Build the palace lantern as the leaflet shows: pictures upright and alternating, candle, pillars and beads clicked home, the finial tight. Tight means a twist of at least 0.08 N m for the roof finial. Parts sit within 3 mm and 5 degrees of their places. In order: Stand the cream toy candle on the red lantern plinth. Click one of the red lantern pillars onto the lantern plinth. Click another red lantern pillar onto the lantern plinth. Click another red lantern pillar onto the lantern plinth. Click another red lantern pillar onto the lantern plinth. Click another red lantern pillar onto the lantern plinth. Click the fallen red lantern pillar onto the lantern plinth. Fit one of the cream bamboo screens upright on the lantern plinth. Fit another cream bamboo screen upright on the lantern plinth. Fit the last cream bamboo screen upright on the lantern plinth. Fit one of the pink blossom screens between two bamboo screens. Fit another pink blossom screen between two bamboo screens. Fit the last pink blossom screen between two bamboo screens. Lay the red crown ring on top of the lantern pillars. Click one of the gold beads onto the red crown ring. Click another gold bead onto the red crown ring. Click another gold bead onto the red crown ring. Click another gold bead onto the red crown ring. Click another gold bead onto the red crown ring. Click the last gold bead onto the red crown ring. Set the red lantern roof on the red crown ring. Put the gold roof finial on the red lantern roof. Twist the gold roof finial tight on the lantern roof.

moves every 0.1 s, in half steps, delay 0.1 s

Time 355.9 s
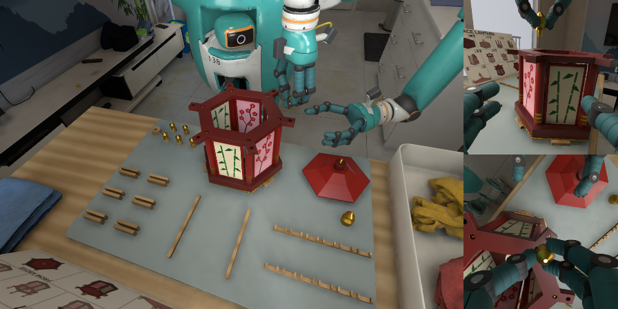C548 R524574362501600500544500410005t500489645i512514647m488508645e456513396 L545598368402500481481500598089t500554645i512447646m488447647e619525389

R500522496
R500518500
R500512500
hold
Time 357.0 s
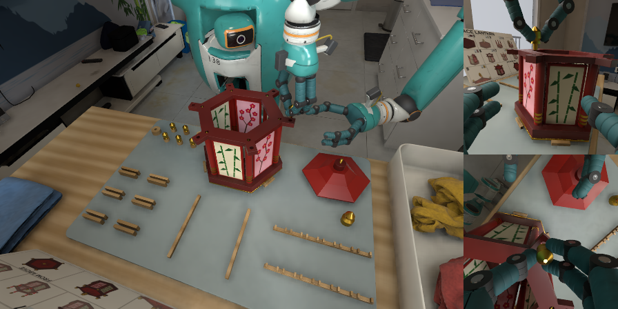C548 R524578362501600499543499410005t500489645i512514647m488508645e456517395 L545598368402500481481500598089t500554645i512447646m488447647e619525389

R496506500496516492500
R498504498496512494500
R500506500498508496500
hold
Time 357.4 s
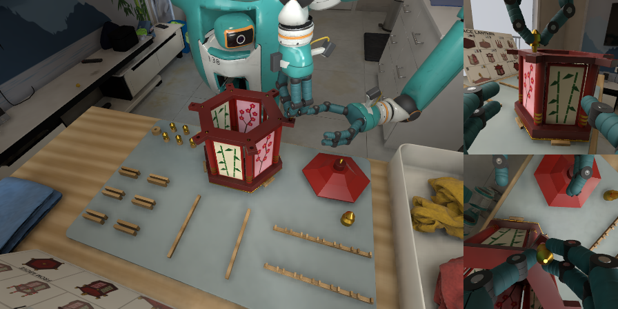C548 R524580361506600496533494406005t500489645i512514647m488508645e452517394 L545598368402500481481500598089t500554645i512447646m488447647e619525389

R500502500
hold
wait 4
R498502500
hold
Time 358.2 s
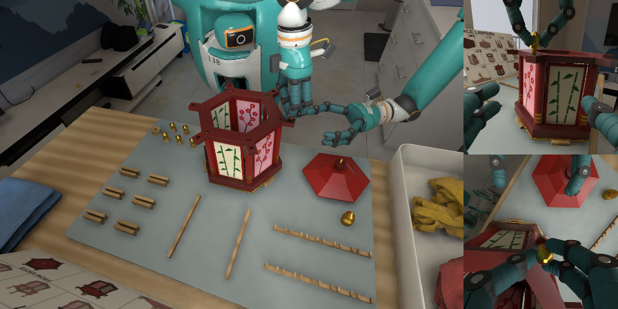C548 R524580361507600496533494406005t500489645i512514647m488508645e452517394 L545598368402500481481500598089t500554645i512447646m488447647e619525389

R500502500
R500502500
R500504500
R500504500
R500504502i500481491m500494497
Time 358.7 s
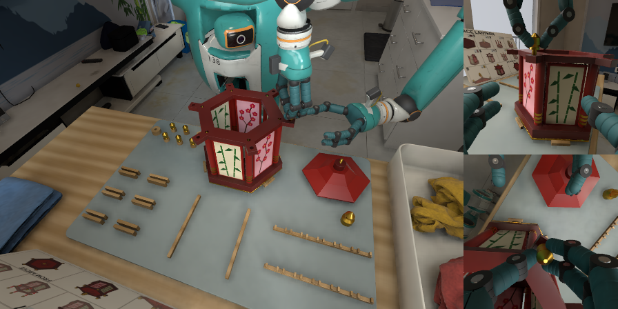C548 R524581361507600496533494406005t500489645i512514647m488508645e452517394 L545598368402500481481500598089t500554645i512447646m488447647e619525389

R500506502
R500508500
R500508500
R500506498
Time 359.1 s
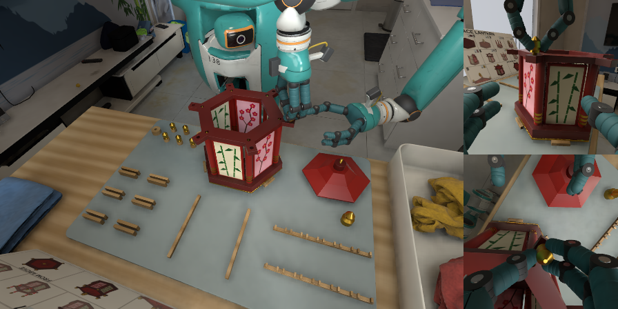C548 R524582362507600496533494406005t500489645i512513647m488508645e452518394 L545598368402500481481500598089t500554645i512447646m488447647e619525389

R500504500
hold
R500504500
hold
